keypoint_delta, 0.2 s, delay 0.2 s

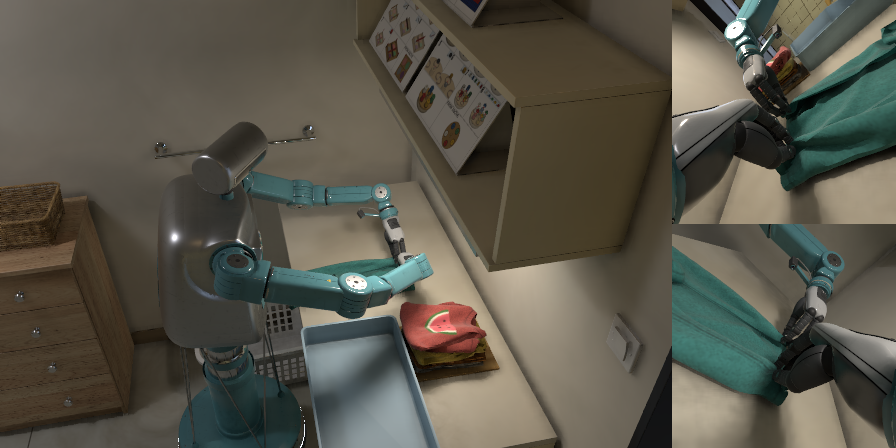R 178 1334 1486, -1 98 22, -7 -22 97, 0, tips 16 42 123, 21 55 125, 5 54 124. L 162 1339 1592, 10 97 -23, -37 25 90, 0, tips 16 -42 123, 21 -57 125, 4 -56 124. Base. Camera 1378, -2 60 80, 100 3 0

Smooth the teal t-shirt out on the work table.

R500509504499499513499497513t501513495i499489496m500498499 L498506502504499490504498491t501489496i499510496m500503499
